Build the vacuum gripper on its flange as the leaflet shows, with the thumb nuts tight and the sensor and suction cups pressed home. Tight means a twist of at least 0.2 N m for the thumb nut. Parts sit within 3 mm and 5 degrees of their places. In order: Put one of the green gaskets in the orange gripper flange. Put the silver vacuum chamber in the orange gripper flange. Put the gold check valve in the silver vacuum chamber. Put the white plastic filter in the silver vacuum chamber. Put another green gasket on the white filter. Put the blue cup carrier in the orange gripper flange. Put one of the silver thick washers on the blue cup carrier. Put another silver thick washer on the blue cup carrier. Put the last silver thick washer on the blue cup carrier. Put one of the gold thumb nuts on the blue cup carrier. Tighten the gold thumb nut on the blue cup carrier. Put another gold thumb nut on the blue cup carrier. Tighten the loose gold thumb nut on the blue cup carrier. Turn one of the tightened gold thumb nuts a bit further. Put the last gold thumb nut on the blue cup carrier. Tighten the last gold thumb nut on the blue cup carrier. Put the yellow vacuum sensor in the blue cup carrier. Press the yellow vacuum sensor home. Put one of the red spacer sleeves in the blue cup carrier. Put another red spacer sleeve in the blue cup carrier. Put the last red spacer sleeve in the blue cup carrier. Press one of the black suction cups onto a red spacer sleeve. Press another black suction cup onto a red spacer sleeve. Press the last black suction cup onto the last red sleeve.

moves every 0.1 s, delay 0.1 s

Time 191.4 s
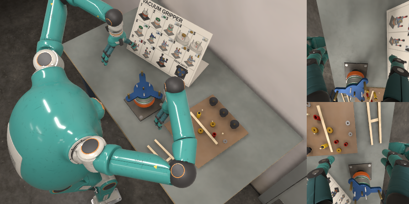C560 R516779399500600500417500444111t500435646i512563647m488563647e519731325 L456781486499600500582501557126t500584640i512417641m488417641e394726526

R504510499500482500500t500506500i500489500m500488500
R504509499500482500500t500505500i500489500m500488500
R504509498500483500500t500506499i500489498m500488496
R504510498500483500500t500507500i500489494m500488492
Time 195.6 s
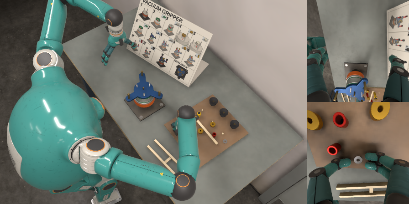C560 R529820393500600500565501424027t500478629i512522631m488522630e521751320 L456781486499600500582501557126t500584640i512417641m488417641e394726526

Rt500502500i500495500m500495500
Rt500502500i500495500m500495500
Rt500503500i500495500m500495500
Rt500504500i500495500m500495500
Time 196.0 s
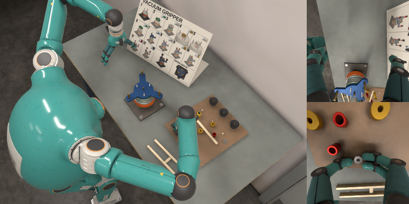C560 R529820393500600500565501424018t500481630i512516631m488516630e521751320 L456781486499600500582501557126t500584640i512417641m488417641e394726526

Rt500504500i500495500m500495500
Rt500504500i500495500m500495500
Rt500500499i500499500m500499500
Rt500502498i500498498m500498498
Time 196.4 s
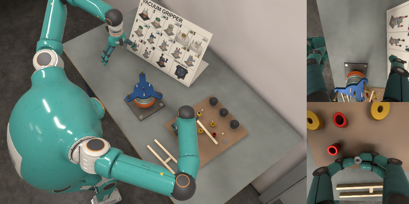C560 R529820393500600500565501424011t500484630i512512631m488512631e521751320 L456781486499600500582501557126t500584640i512417641m488417641e394726526

hold
Rt500504498i500496498m500497498
hold
R500498500
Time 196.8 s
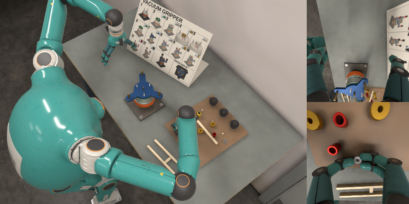C560 R529820393500600500565501424011t500484629i512512631m488512630e521751320 L456781486499600500582501557126t500584640i512417641m488417641e394726526

R500495500t500503499
R500492500
R499490500
R499490500
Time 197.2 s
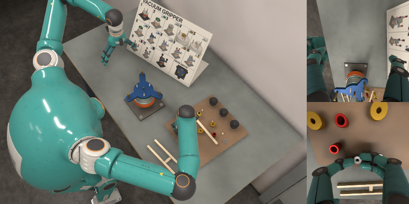C560 R529818393499600501565501424011t500484629i512511631m488512630e521750319 L456781486499600500582501557126t500584640i512417641m488417641e394726526

R500490500
R501493500
R501497500
hold
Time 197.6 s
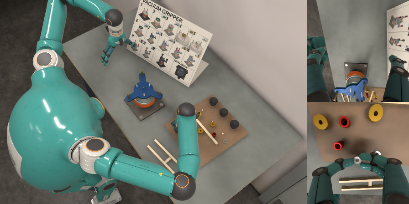C560 R529814393500600501565501424011t500483630i512511631m488512630e520749319 L456781486499600500582501557126t500584640i512417641m488417641e394726526

hold
R497492504499499500500
R494483509499498500500
R492474513500497500500
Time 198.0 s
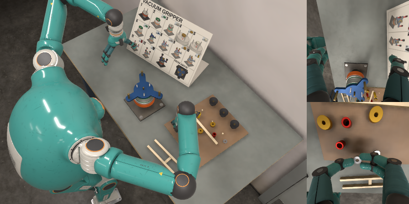C560 R528812395500600500565500424011t500483630i512511631m488512630e521748320 L456781486499600500582501557126t500584640i512417641m488417641e394726526

R491470515500496500500
R490467516500496500500
R490467516499496500500
R490467516499496500500
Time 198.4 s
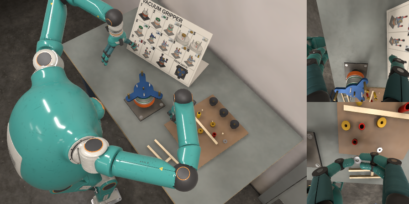C560 R524799401500600500570500428011t500483630i512511631m488512630e522745326 L456781486499600500582501557126t500584640i512417641m488417641e394726526

R489467517500495500500
R487471520500495500500e502486522
R484475524500494500500
R482482527500493500500
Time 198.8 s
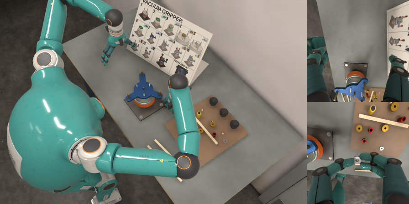C560 R519785409500600499575499433011t500483630i512511631m488512630e523739334 L456781486499600500582501557126t500584640i512417641m488417641e394726526

R480487528500493500500
R479489528500493500500
R479490529500493500500
R480491530500493500500
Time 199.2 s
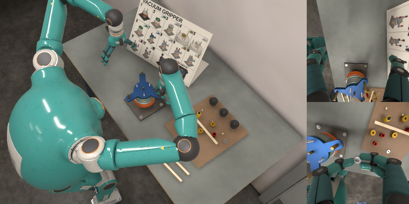C560 R510779421500600499581499442011t500483630i512511631m488512630e524736348 L456781486499600500582501557126t500584640i512417641m488417641e394726526

R480492530500493500500
R479496530500493500500e494494533
R479499530501494500500
R479503530501494500500
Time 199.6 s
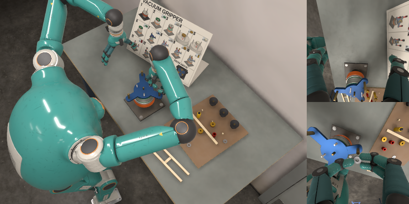C560 R502777434500600499587499451011t500483630i512511631m488512630e522734363 L456781486499600500582501557126t500584640i512417641m488417641e394726526

R480506530500494500500
R483513524500496500500
R488517517501497500500
R494518508
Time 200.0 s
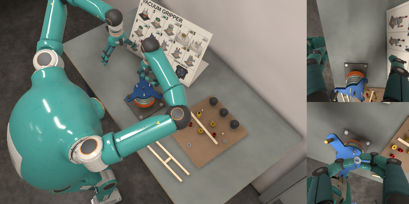C560 R494781446500600499590499457011t500483630i512511631m488511630e519735376 L456781486499600500582501557126t500584640i512417641m488417641e394726526

R498515502
R500510500
hold
hold
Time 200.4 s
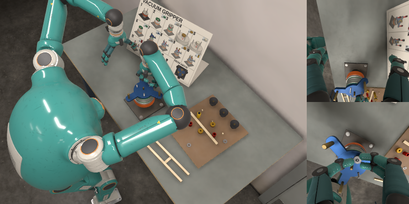C560 R493786447500600500591499458011t500483630i512511631m488511630e519738378 L456781486499600500582501557126t500584640i512417641m488417641e394726526

hold
R500499499
R500498499
R499498498
hold
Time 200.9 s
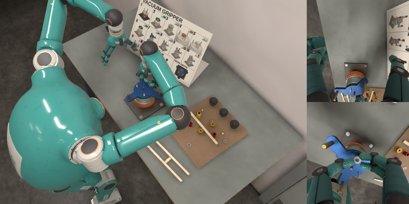C560 R493786447500600500591500458011t500483630i512511631m488511630e519738378 L456781486499600500582501557126t500584640i512417641m488417641e394726526

hold
R500500500499500500500
hold
hold
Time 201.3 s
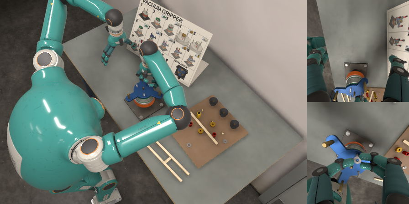C560 R493785446500600499591499458011t500483630i512511631m488511630e519738378 L456781486499600500582501557126t500584640i512417641m488417641e394726526

hold
R500501500
R500502500
R500503500
R500503500
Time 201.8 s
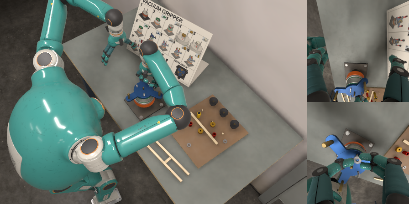C560 R493786446500600499591499458011t500483630i512511631m488511630e519738378 L456781486499600500582501557126t500584640i512417641m488417641e394726526

R500503499
R500503499
R500504500
R500504500
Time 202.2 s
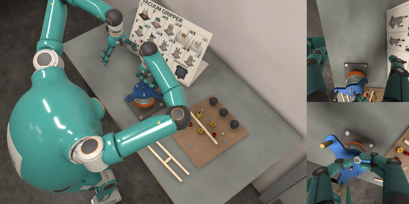C560 R493787446500600499591499458011t500483630i512511631m488511630e519739378 L456781486499600500582501557126t500584640i512417641m488417641e394726526

R500504500
R500504500
R500504500
hold
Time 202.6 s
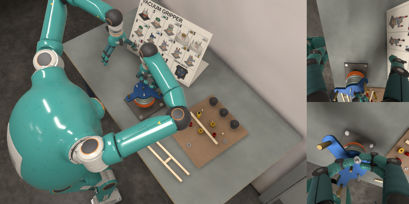C560 R493789446500600499591499458011t500483630i512511631m488511630e519740378 L456781486499600500582501557126t500584640i512417641m488417641e394726526

hold
hold
Rt500502499i500498499m500499500
Rt500500499i500499500m500499500
Rt500498500i500502500m500502500
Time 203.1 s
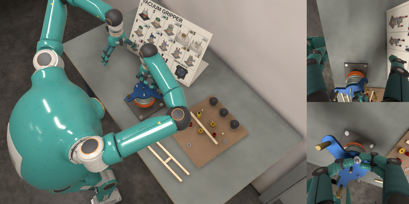C560 R493789446500600499591499458011t500483630i512511631m488511630e520740378 L456781486499600500582501557126t500584640i512417641m488417641e394726526

Rt500497500i500503500m500503500
Rt500496500i500506500m500506500
Rt500493500i500511500m500510500
Rt500495500m500509500
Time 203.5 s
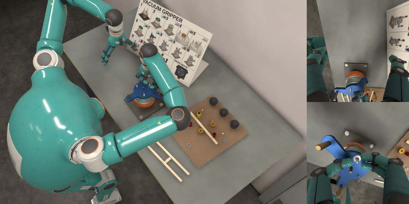C560 R493789446500600499591499458018t500480630i512515631m488515630e520740378 L456781486499600500582501557126t500584640i512417641m488417641e394726526

hold
hold
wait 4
R500499500
R500498500
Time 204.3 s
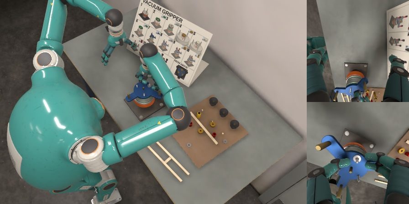C560 R493789446500600499591499458030t500476630i512523631m488523631e520740378 L456781486499600500582501557126t500584640i512417641m488417641e394726526

hold
hold
hold
R500488500t500498500i500502500m500502500
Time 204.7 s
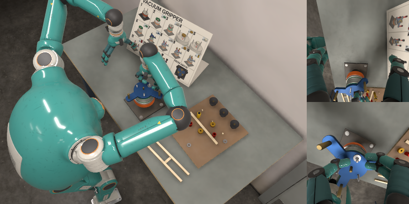C560 R493789446500600499591499458030t500476630i512523631m488523631e520740378 L456781486499600500582501557126t500584640i512417641m488417641e394726526

R501476498
R507469489500502500500
R515472479500503500500
R523483470501504501500
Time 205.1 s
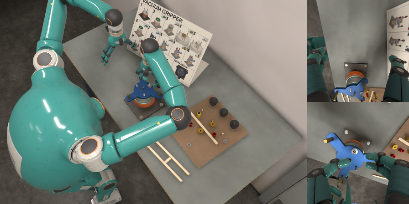C560 R495779443501600499590499456034t500474630i512525631m488525631e519736376 L456781486499600500582501557126t500584640i512417641m488417641e394726526

R528495464500505501500e510498458
R531501462500506500500
R530503462500506500500
R528511463500506500500
